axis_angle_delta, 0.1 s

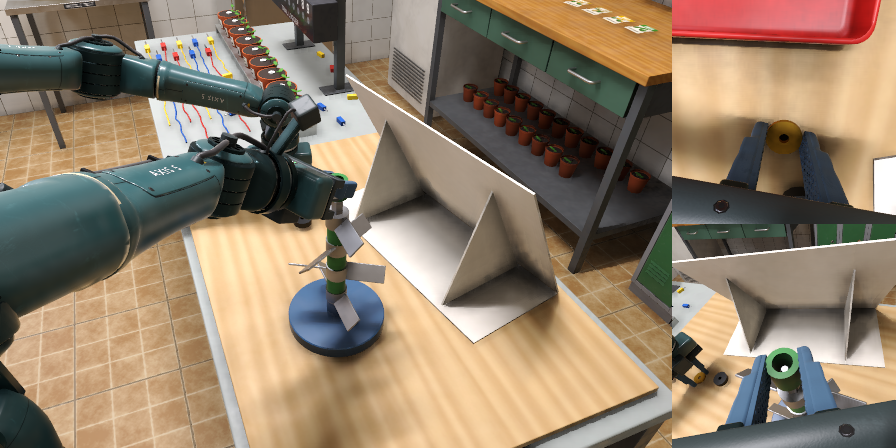R 562 192 273, 59 64 -50, 73 -68 0, 25. L 479 495 24, 0 0 -100, 100 9 0, 31. Camera 525 -356 656, 5 77 -63, 100 -6 0

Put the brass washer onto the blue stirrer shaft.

right position: 0.0 0.1 -0.2; gripper: 0.0
left position: 0.0 0.0 -0.1; rotation: 0.30 -0.88 0.36 0.1; gripper: 0.0
